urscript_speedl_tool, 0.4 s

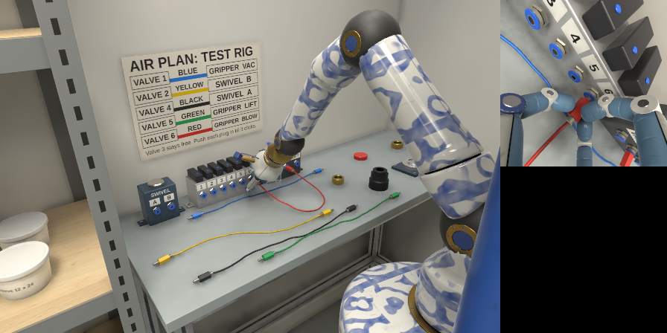R -11 483 964, -36 71 60, 57 -35 75, 14, tips 0 -19 133, 6 3 125, -16 11 133. Base. Camera 532, -2 41 91, 100 5 0

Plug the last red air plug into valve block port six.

speedl(in_tool([-0.003, -0.002, -0.003, -0.01, 0.05, -0.01]), a=5)
rq_move(218)
set_thumb([0.000, 0.003, 0.000])
set_index([0.008, 0.006, 0.007])
set_middle([0.000, 0.000, 0.000])
set_base([0.000, 0.000, 0.000])
